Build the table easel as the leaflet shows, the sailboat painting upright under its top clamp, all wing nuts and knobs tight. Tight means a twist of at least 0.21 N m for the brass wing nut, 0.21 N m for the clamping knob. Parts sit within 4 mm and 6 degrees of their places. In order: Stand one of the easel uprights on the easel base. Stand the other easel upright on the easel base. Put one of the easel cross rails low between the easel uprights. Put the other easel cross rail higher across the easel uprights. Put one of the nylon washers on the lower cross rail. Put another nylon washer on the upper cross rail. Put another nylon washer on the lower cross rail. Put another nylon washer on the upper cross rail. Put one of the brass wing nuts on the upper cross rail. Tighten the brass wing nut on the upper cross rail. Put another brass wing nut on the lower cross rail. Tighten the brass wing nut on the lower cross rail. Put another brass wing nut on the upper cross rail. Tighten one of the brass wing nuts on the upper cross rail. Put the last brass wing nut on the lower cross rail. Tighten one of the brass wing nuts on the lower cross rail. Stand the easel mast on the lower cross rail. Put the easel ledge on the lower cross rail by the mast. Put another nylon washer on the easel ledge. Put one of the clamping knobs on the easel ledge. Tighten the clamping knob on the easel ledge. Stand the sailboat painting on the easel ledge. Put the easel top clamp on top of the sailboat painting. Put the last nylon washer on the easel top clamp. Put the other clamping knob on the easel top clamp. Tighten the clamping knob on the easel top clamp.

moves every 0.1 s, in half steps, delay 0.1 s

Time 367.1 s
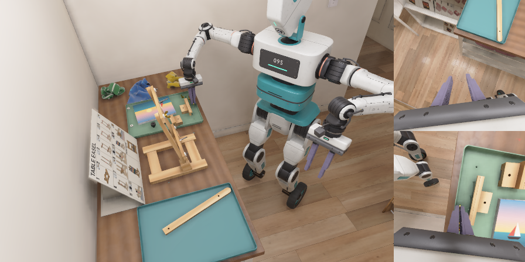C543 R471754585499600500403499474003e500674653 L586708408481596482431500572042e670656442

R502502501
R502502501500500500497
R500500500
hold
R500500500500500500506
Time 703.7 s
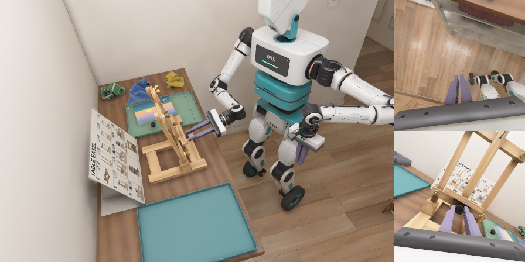C543 R466726485406522472467473591026e511724576 L587733441500600500437500578006e662668438

hold
hold
R502498501500500500500
hold
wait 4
R502498501464508491500
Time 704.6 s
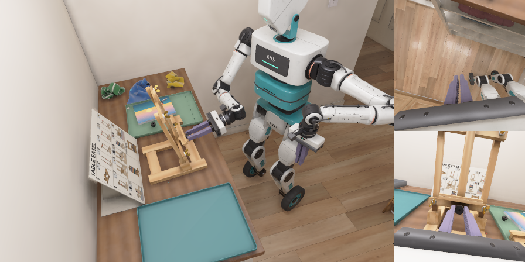C543 R466726485406522472472499596026e514726576 L587733441500600500437500578006e662668438

R502498501428516479500
R500498500413520476500e534522499
R500498500418520476500
R500498500449512485500
R500498500482504495500
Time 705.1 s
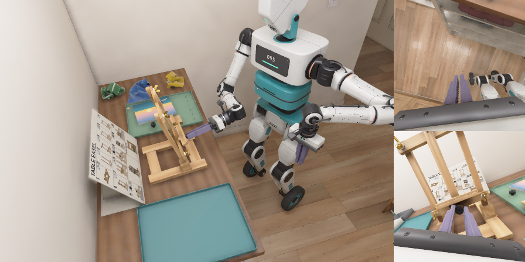C543 R466726484407523472489556582026e521731576 L587733441500600500437500578006e662668438

hold
hold
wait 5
R502498501464508491500
R502498501427518481500e530514499
R500498500413520476500
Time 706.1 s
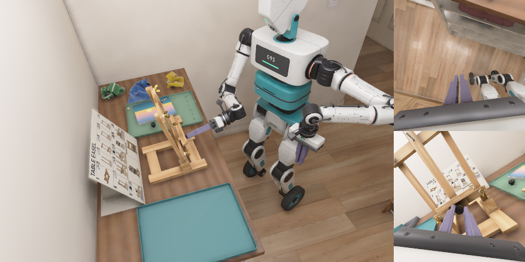C543 R466726484407523472496570571026e524732576 L587733441500600500437500578006e662668438

R500500500420518477500
R502500501449512485500
hold
hold
hold
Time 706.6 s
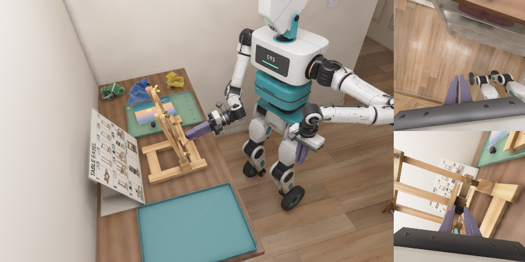C543 R466726484407523472517596524026e531735575 L587733441500600500437500578006e662668438

hold
hold
hold
hold
hold
R500498500500500500517
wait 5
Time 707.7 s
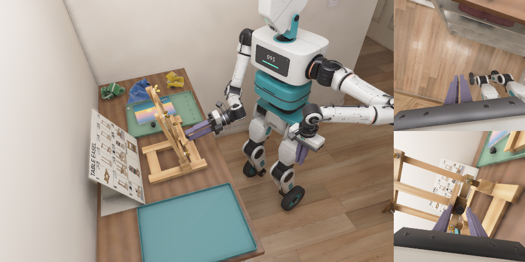C543 R466726484407523472517596524043e531735575 L587733441500600500437500578006e662668438

R500502500517496506500
R500502500554488516500e470490505
R500500500582480524500
R500498500592478526500
R500500500594478527500e457480501
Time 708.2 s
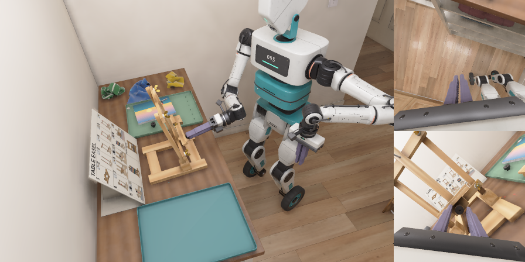C543 R466726484407522472499577563043e526733576 L587733441500600500437500578006e662668438

R500500500595478525500
R499500502595478525500
R500500500594478527500e460470500
R501500498594478527500
R498500499594480527500
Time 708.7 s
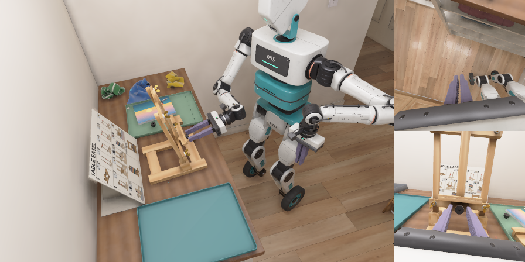C543 R467726485406521472471496595043e515727576 L587733441500600500437500578006e662668438

R500502500593480525500e462466494
R500500500593478525500
R500498500594478527500
R500500500594478527500
R500500500595478525500e467458490
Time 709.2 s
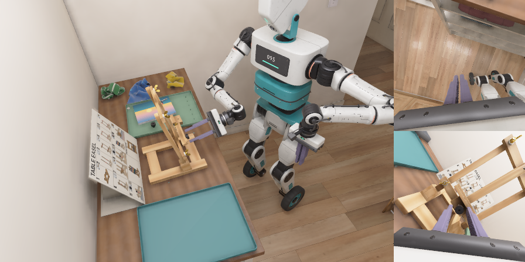C543 R466726485406521472467419548043e505718575 L587733442500600500437500578006e662668438

R500500500595478525500
R499500502592480526500
R500500500592478526500e476452486
R498500499594478527500
R498498499595478525500
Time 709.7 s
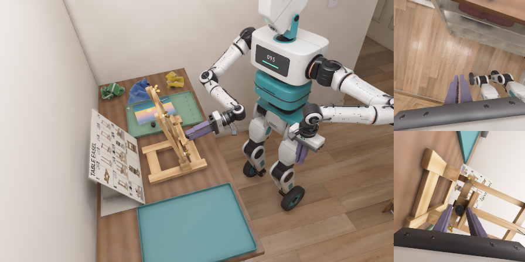C543 R466726485407521471492408461043e497706572 L587733441500600500437500578006e662668438

R501500498593480525500
R503498499592478526500
R501500498594478527500e488446480
R500500500595478525500
R500500500593478525500
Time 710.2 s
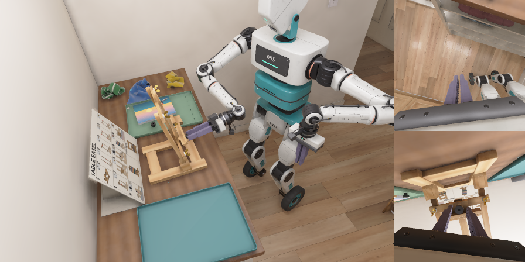C543 R466725485407521471524474406043e493693567 L587733442500600500437500578006e662668438

R500502500593478525500
R500502500594478527500
R500500500594478527500
R500498500593480525500
R500498500593480525500
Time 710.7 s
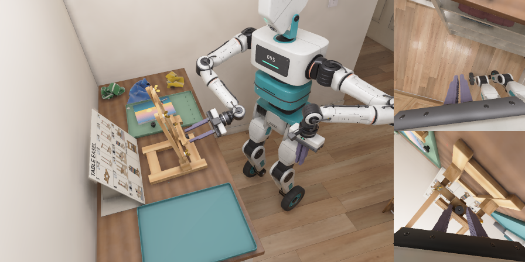C543 R466725484407522471537561430043e493679562 L587733441500600500437500578006e662668438

R502500501577482521500
R502502501539490511500e509474487
R500500500 Le500500500
hold
R500502500498500499497
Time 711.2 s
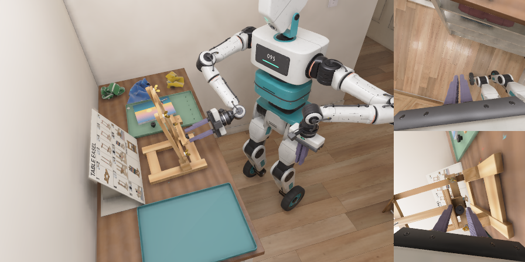C543 R467726484407523471532589467043e495671557 L587733442500600500437500578006e662667438

hold
hold
R500500500500502500497
hold
R500500500500500500497
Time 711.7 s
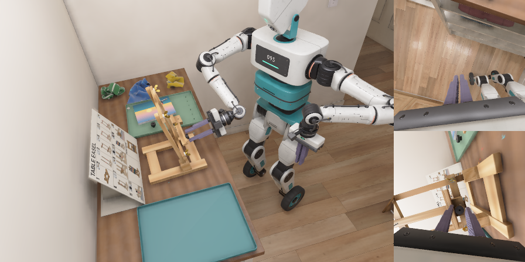C543 R467725484407523472532588466037e495672558 L587733441500600500437500578006e662668438

hold
R500500500500500500497
hold
R500500500500500500497
hold
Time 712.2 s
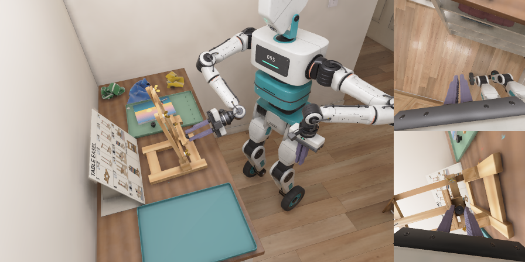C543 R467725484407523472532588466028e495672558 L587733441500600500437500578006e662668438

R500500500500500500497
hold
hold
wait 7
R500498500459510488500
R500498500418518476500
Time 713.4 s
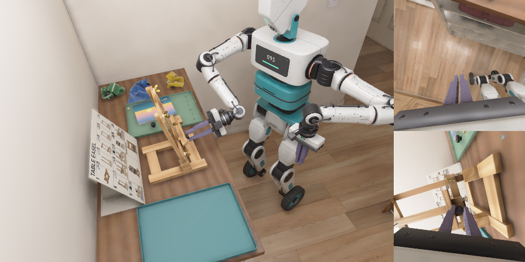C543 R467726484407523471533587462026e495672558 L587733441500600500437500578006e662668438

R500498500404522474500
R500498500410522475500e495542520
R500500500443514485497
hold
hold
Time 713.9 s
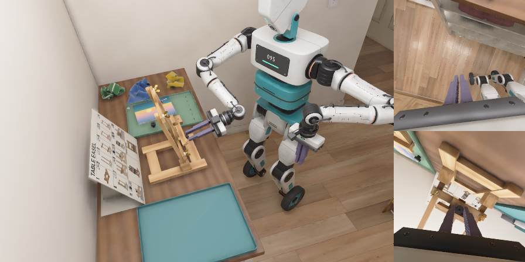C543 R466725484407522471535533413025e493682563 L587733441500600500437500578006e662668438

hold
hold
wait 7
R500500500459510488500
R500500500418518476500
R500500500403522471500
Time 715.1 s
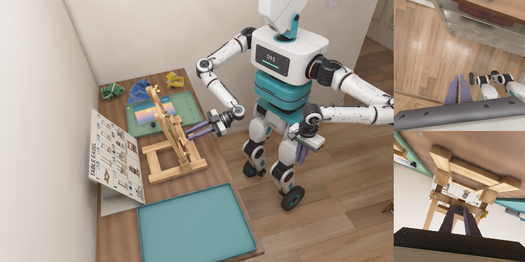C543 R466725485407522471532513406025e493684563 L587733441500600500437500578006e662668438

R498500499410522475500
R498500499443514485500
hold
hold
hold
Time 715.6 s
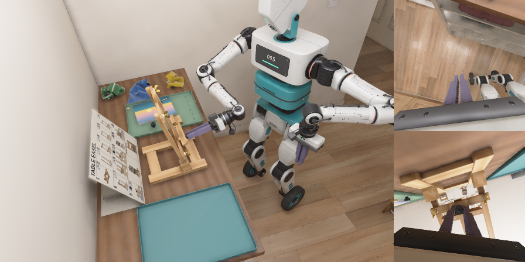C543 R466725485407522471518459411025e494694568 L587733442500600500437500578006e662668438

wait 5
R499500497459508488500
R498500499420518477500e509538513
R498500499404522474500
R498500499408522474500
R499500497441514484508
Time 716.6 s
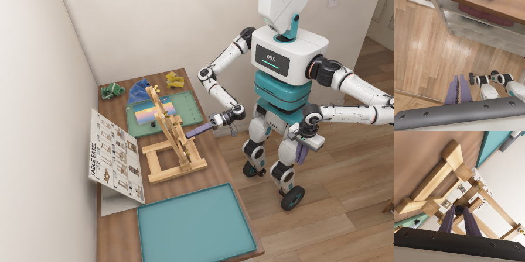C543 R466726485407522471498416445027e495701570 L587733442500600500437500578006e662668438

hold
hold
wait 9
R498498499500500500506
R498498499498500499500
R499500497487502495500
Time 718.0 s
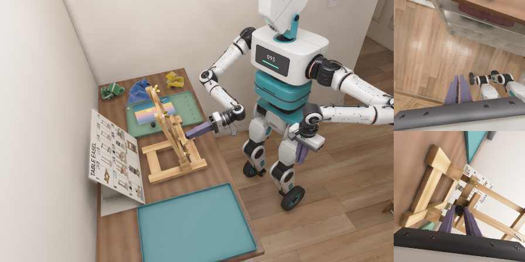C543 R466726485407522472491408461027e497705571 L587733441500600500437500578006e662668438

R499500497476504495500
R499498497471506495500
R500498500471506492500
R500498500471506492506e504508502
R501498498472506493500
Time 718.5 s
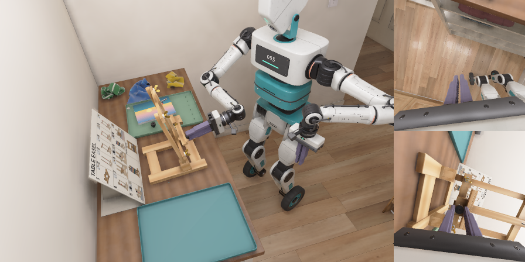C543 R466726485407521471483403483027e498708572 L587733441500600500437500578006e662668438

R501498498484504496500
hold
R500498500498500499506
hold
hold
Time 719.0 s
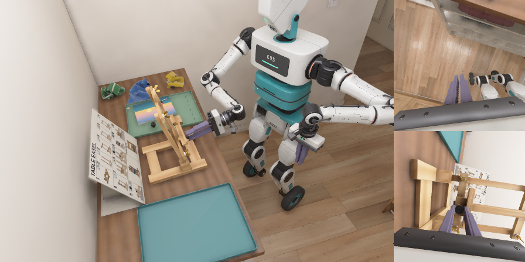C543 R466726485407522471479402493026e499709573 L587733441500600500437500578006e662668438

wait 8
R500498500501500503514
hold
hold
hold
hold
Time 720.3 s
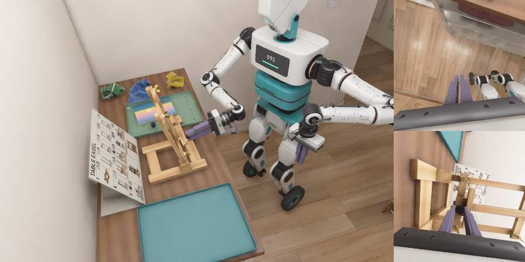C543 R466726485407521471480402493032e499709573 L587733441500600500437500578006e662668438

hold
R500502500
hold
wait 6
R500502500487502495500
R502502501475506492500
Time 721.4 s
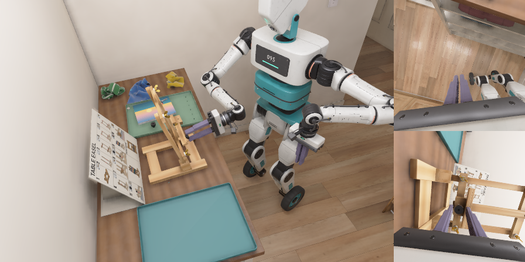C543 R466726485406521471480402494040e499709572 L587733441500600500437500578006e662668438

R502502501471508492500
R501500498471506492500
R500500500482504495500
hold
hold
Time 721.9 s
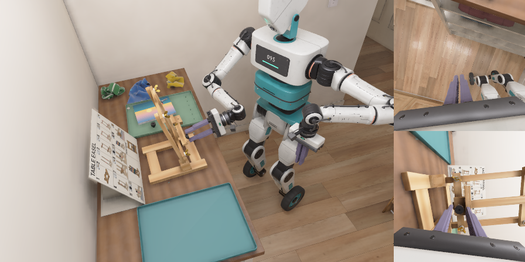C543 R466726485406521472474405517040e501713573 L587733441500600500437500578006e662668438

R500500500500500500493
hold
hold
hold
R500500500500500500493
hold
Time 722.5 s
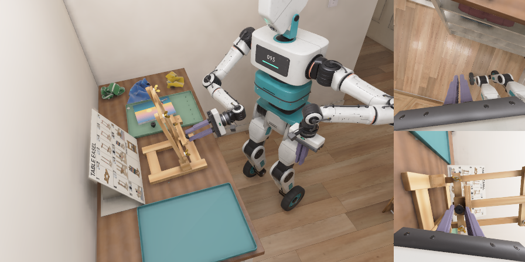C543 R466726485406521472474405517027e501713573 L587733441500600500437500578006e662668438

R500500500500500500493
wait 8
R498500499496500498500
R498500499490502497500
R498500499487502495500
R498500499488502496500
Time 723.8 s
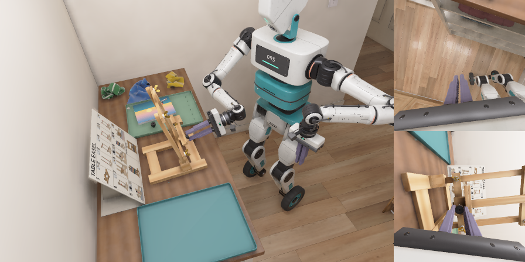C543 R466726485406521472473406519026e502713573 L587733442500600500437500578006e662668438

R498500499492502498500
hold
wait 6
R498500499498500499515
R498500499498500499514
hold
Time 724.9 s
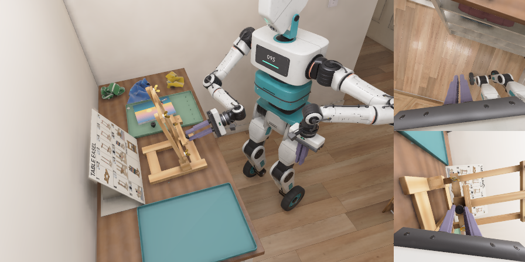C543 R466726485406521472472407524026e502714574 L587733441500600500437500578006e662668438

hold
hold
hold
hold
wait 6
R508498502
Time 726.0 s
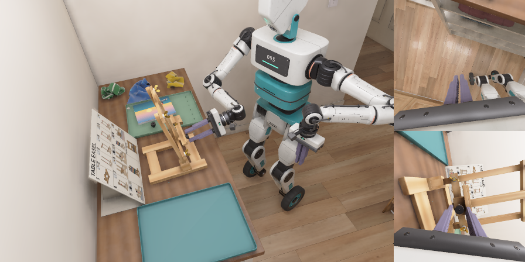C543 R466726485407521472471407525040e502714574 L587733441500600500437500578006e662668438

R518496505
R529492508
R538490510
R539492511e506502492
R538492510
